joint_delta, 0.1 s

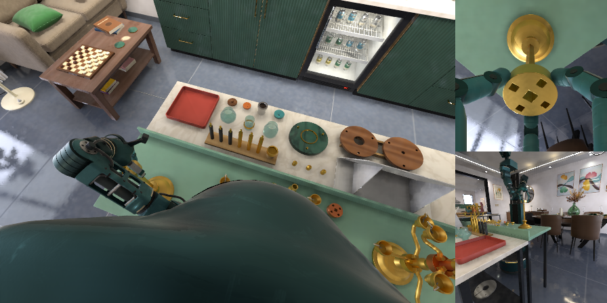R joints -76 25 110 -35 -107 -140, 241 395 1041, 0 0 -100, -96 -29 0, 53, tips 0 -35 152, 29 17 152, -31 18 152. Torso joints 776. Base. Camera 91 19 1651, 44 13 -89, 28 -96 0

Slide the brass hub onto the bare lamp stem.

R504497499509503498486t500516495i480488491m520485492 B500500500
